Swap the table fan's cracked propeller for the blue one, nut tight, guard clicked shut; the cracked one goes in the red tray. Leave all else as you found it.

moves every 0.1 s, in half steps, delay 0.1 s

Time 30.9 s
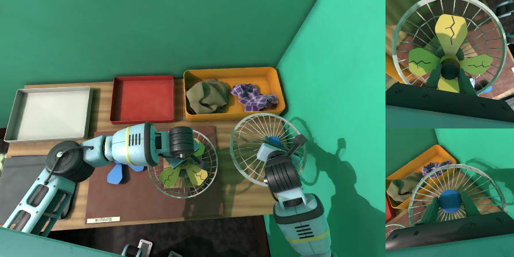C568 R579674307527572564592500460050e586656202 L498697297500600500440500420037e422649283

L500498500501382502500
L500498500500384500500
L500498500500384500500
L500498500501384502500
L500498500500384500500
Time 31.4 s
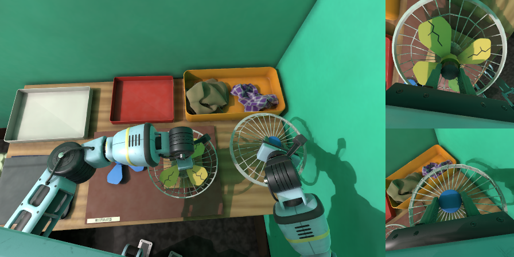C568 R579674307527572564592500460050e586656202 L498696297500600500544500410037e423651282

L500498500500384500500
L500498500501382502500
L500498500501382502500
L500498500501384502500
L500498500501384502500e505516496
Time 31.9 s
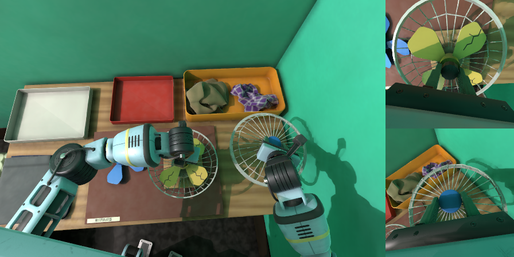C568 R579674307527572564592500460050e586656202 L498696297501600500600499500037e423654282

L500498500501384502500
L500498500501384502500
L500498500500384500500
L500498500500392500500
L500498500498432501500
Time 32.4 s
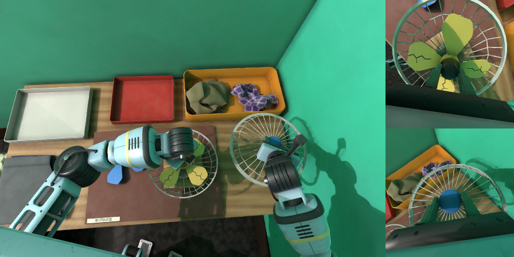C568 R579673307527572564592500460050e586656202 L498696297500600501556499583037e424657281

hold
L500498500500496500500
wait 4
L500496500
hold
hold
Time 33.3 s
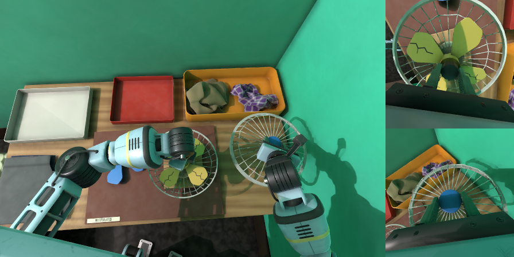C568 R579674307527572564592500460050e586656202 L498696297500600500538500593037e424658281

L500496500500500500514
L500496500500508500509
L500496500500548500500
L500500500498592501500
L498502501498612501500
L499500498500616500500
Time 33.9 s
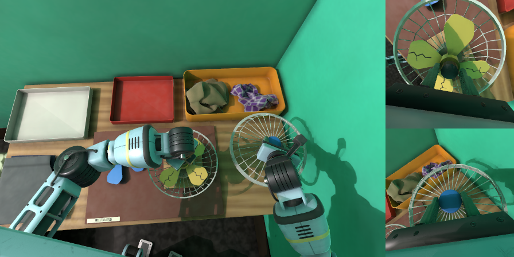C568 R579674307527572564592500460050e586656202 L498696297500600500575500566046e424655281

L499500498500616500500
L500500500499616498500
L500500500499616498500
L500500500500616500500
L500500500500618500500
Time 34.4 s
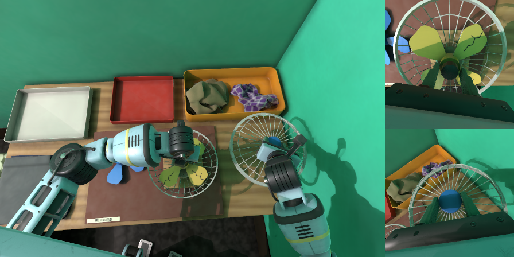C568 R579674307527572564592500460050e586656202 L498696297500600500593500462046e423652282

L500500500499618498500
L500500500499616498500
L499500498500616500500
L500498500500616500500
L500498500500616500500
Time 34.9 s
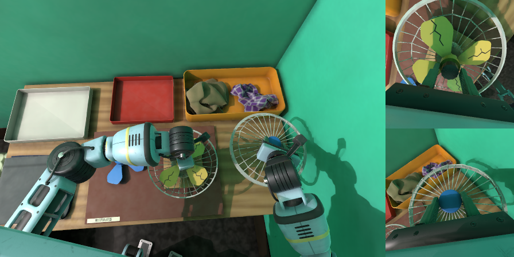C568 R579674307527572564592500460050e586656202 L498696297500600500518500402046e423650283

L500500500499616498500
L499502498499616498500
L500500500500616500500
L500498500500616500500
L500498500499616498500
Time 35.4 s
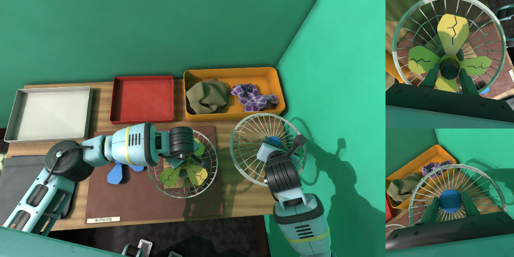C568 R579674307527572564592500460050e586656202 L498696297500600500414500449046e422647283

L498500501499616498500
L498500501500616500500
L500500500500616500500
L502500499500616500500
L500500500500608500484
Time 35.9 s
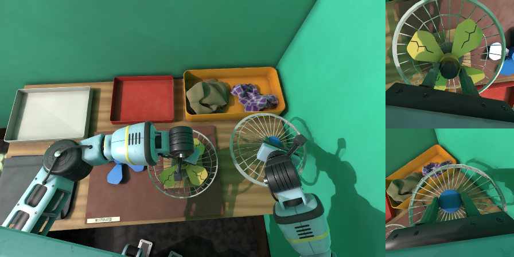C568 R579674307527572564592500460050e586656202 L498696297500600500415500553046e422646283

L499500498500568500500
L500500500500518500500
L500500500500456500500
L500500500500406500500
L500500500500386500500
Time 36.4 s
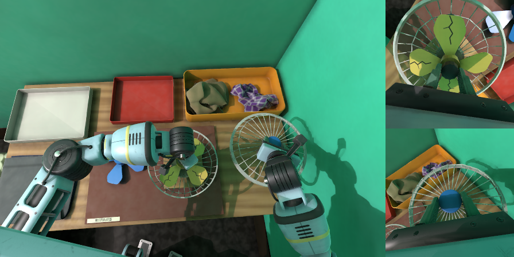C568 R579674307527572564592500460050e586656202 L498696297500600500425500566037e422646283

L500500500501384502504
L500500500500384500500
L500500500500384500500
L500500500501384502500e503512497
L500500500501384502500
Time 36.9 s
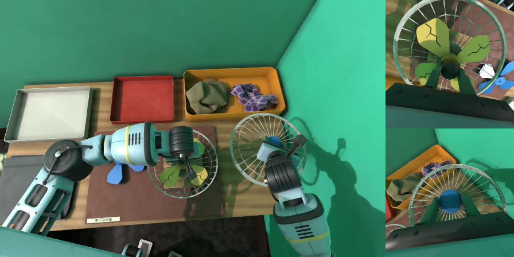C568 R579674307527572564592500460050e586656202 L498696297500600500407500464037e422648283

L500500500500382500500
L500500500500382500500
L500500500500384500500
L500500500500384500500
L500498500500384500500
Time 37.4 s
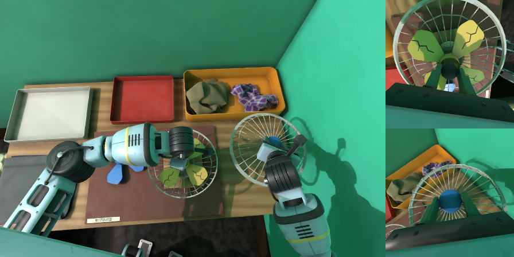C568 R579674307527572564592500460050e586656202 L498696297500600500491500400037e422650283

L500498500500384500500
L500498500500384500500
L500498500500382500500
L500498500500382500500
L500496500500384500500
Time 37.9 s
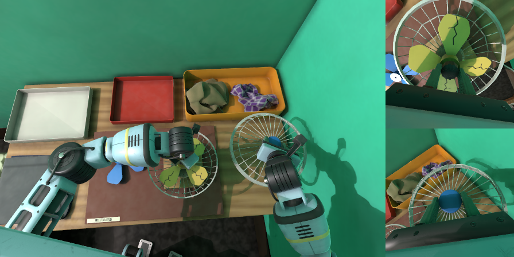C568 R579674307527572564592500460050e586656202 L498696297500600500585500447037e423652282

L500496500500384500500
L500494500500384500500
L500494500500384500500
L500496500498384501500
L500500500498384501500
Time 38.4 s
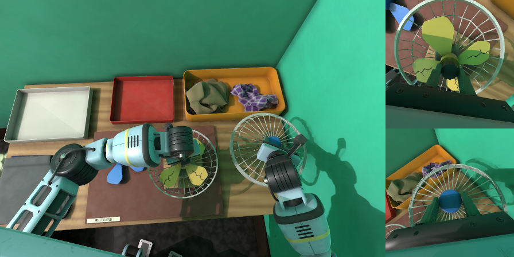C568 R579673307527572564592500460050e586656202 L498695297501600500585499552037e423655282

L500498500501392502500
L500498500501432502500
L500500500500476500500
hold
hold
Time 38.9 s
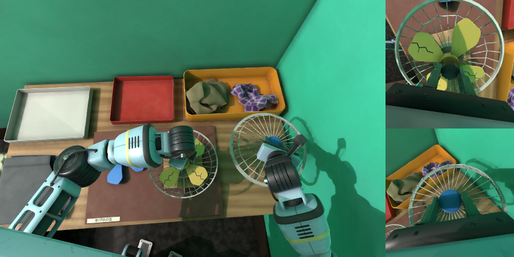C568 R579674307527572564592500460050e586656202 L498695297500600500538500593037e424656281

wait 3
L499502498
hold
L500500500
hold
hold
L500482500
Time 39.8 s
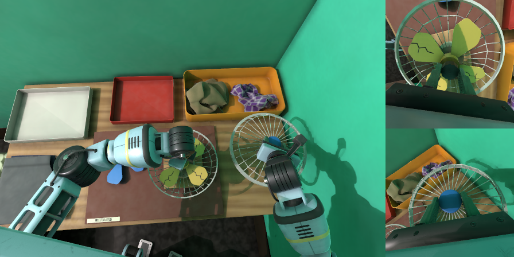C568 R579674307527572564592500460050e586656202 L498695297500600500538500592037e424656281

L497464497
L483464483500506500500e480474511
L466474468500516500500e460470517
L447482448500524500500e437466521
L432490429498530501500e424468521
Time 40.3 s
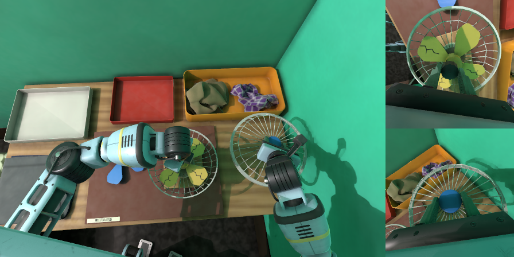C568 R579674307527572564592501460050e586656202 L494688294500600501543499590037e420651283

L424504420498534501500e420472516
L421514417496536501500e425488510
L423524419496534501500
L424540423498534501500
L430554428498534501500
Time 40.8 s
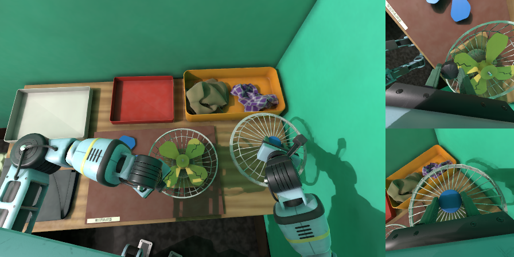C568 R579674307527572564592501460050e586656201 L472691271500600501571499571037e396648287

L435566434498530501500
L442576442498528501500
L450584448499526498500
L459592456499522498500
L466596465500518500500
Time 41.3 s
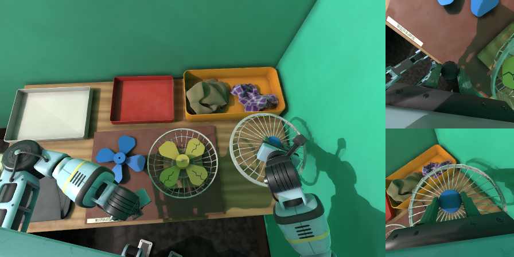C568 R579674307527572564592500460050e586656202 L457712255500600500587500549037e385661284

L475588476500512500500
L486574486500506500500
L495554494
L499540498
L500532500
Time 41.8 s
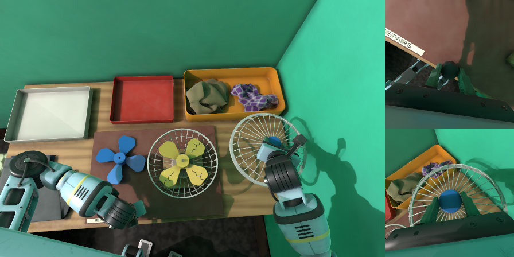C568 R579673307527572564592500460050e586656202 L452732251500600500591500542037e381672280

L500526500
L500514500
hold
hold
L500500500
L500504500
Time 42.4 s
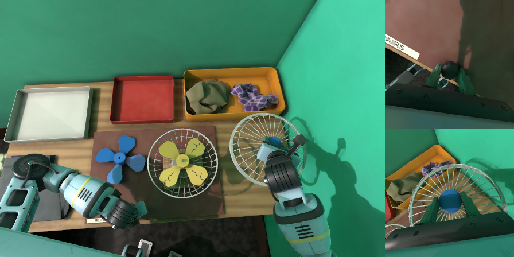C568 R579674307527572564592500460050e586656202 L452737251500600500591500542037e381674279

L500508500
L500500500
hold
hold
hold
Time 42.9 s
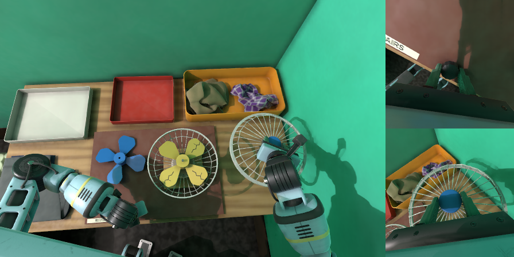C568 R579674307527572564592500460050e586656202 L452737251500600500591500542037e381674279

hold
hold
L500500500500500500519
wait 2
L499496498
L499478498
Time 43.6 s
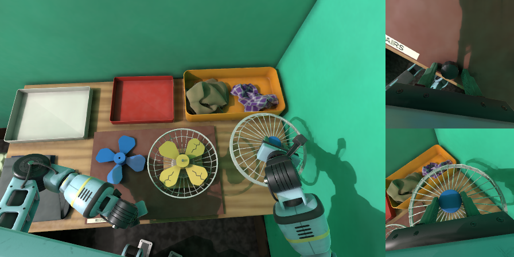C568 R579674307527572564592500460050e586656202 L452737251500600500591500542056e381674279

L501454502499502498500
L508432509501514494500
L512416518500530490500
L522408533500550482500e479436515
L532406546503568472500e469432510
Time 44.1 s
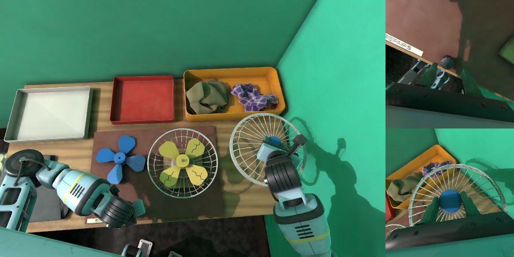C568 R579673307527572564592500460050e586656202 L453722253504600500595496532056e380667282

L539410554507578468500
L541418557512582467509
L545426558518580465500
L548434559524578463511
L549448560528576462500
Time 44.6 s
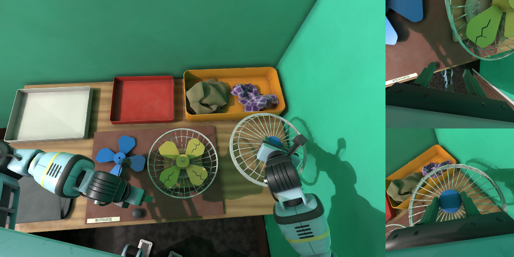C568 R579674307527572564592500460050e586656202 L465697268534594496583468454072e370652283

L551460559531572462500e489500496
L553472558534568462500e496506498
L557484560538564461500
L557494560541560461500
L557502560542554463500
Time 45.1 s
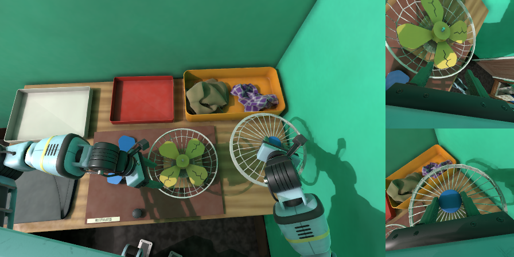C568 R579674307527572564592500460050e586656202 L480688285561579492523472407074e371656282

L558510558540546464500
L549514547534534472500
L532510533522520482500
L516506516511510491500
L505502506
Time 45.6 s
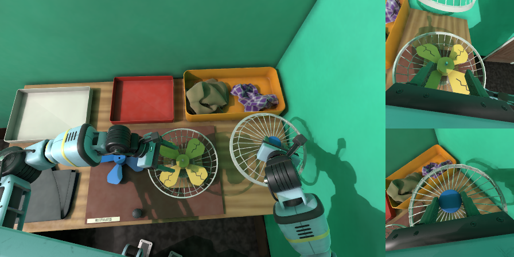C568 R579674307527572564592500460050e586656202 L492690297576564490487499401074e377663282

hold
hold
L502504499500500500491
L512516498
L522528498
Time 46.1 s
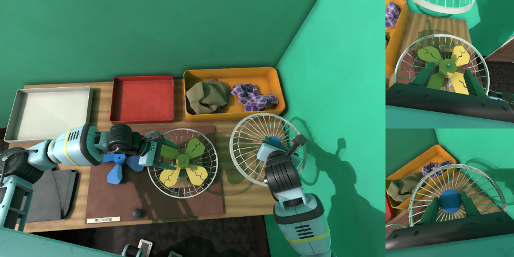C568 R579673307527572564592500460050e586656202 L493691298576564490487500401065e378664282

L524532498
L522528498
L516524497
L513518497
L507510499
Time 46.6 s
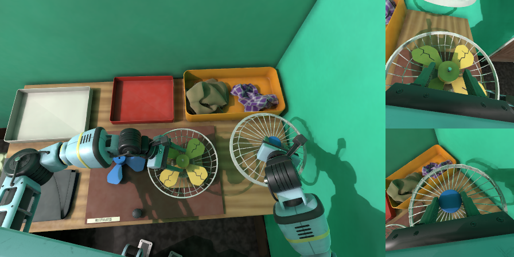C568 R579674307527572564592500460050e586656202 L499699297576564490487500401065e383668282

hold
L502500499
L502500499500500500472
L500500500
hold
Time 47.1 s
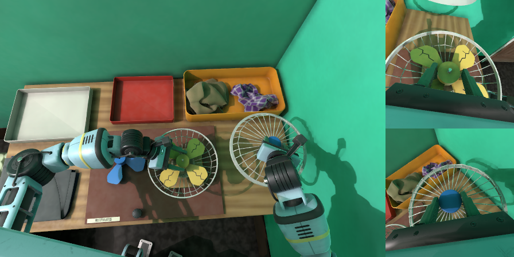C568 R579674307527572564592500460050e586656202 L499699297576564490487500401050e383668282

hold
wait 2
L500476500
L500452500
L498436501
L497438503500498500500e498464510
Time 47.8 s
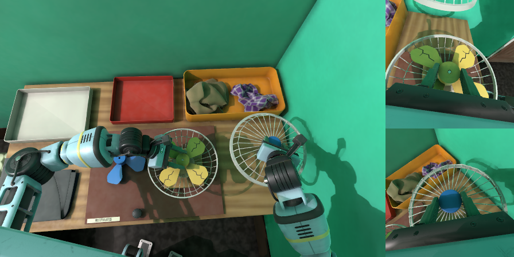C568 R579674307527572564592500460050e586656202 L499694297576564490487500401048e383666283

L492448512500492500500
L482464528498484501500
L464478558494470499500
L448488582492456499500
L436496599492446499500
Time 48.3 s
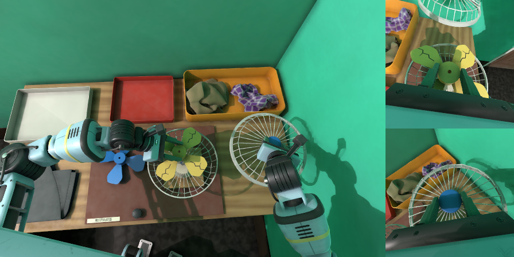C568 R579674307527572564592501460050e586656202 L495682304577564499500498400048e379659284

L431504606492442499500
L429512605493442498500
L430520604494442499500
L430524604496444498500e482500494
L429530602499446498500e489504496
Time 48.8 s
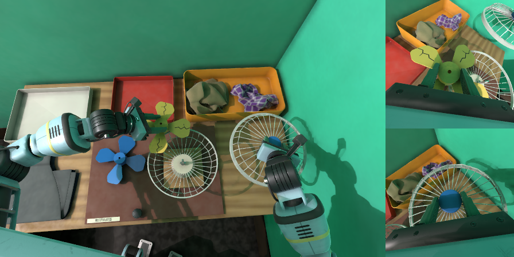C568 R579674307527572564592500460050e586656202 L475685335567564537555489417048e368657281

L429536600500446500500e497512497
L428542598501446502500e509516498
L429546597504448505500e520518502
L431550593505450506500
L433560589504452507500
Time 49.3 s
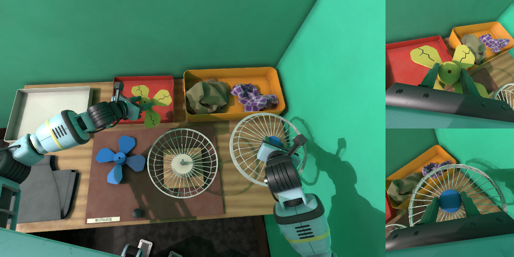C568 R579673307528572564592500460050e586655201 L457694360544564563586490450048e369660281

L433560586503454510500
L442568574505460512500
L455570558503468510500
L474562532501480507500
L490548510
